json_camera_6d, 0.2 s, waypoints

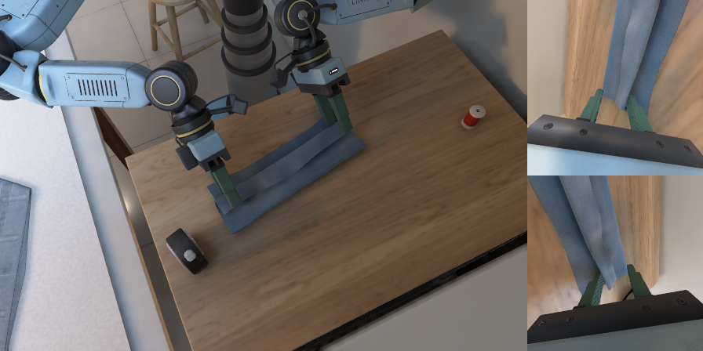R -61 32 707, 40 84 37, 35 24 -91, 42. L 141 -99 760, 41 83 37, -35 -23 91, 43. Camera 685, -4 -43 -90
{"right": {"position": [-0.061, 0.032, 0.707], "rotation": [0.848, -0.491, 0.199, 0.350, 0.237, -0.906], "gripper": 0.042}, "left": {"position": [0.141, -0.099, 0.760], "rotation": [-0.843, 0.502, -0.196, -0.349, -0.232, 0.908], "gripper": 0.043}}

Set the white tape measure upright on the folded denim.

{"right": {"position": [-0.059, 0.033, 0.702], "rotation": [0.848, -0.492, 0.197, 0.354, 0.249, -0.902], "gripper": 0.046}, "left": {"position": [0.143, -0.098, 0.758], "rotation": [-0.843, 0.502, -0.195, -0.349, -0.232, 0.908], "gripper": 0.047}}
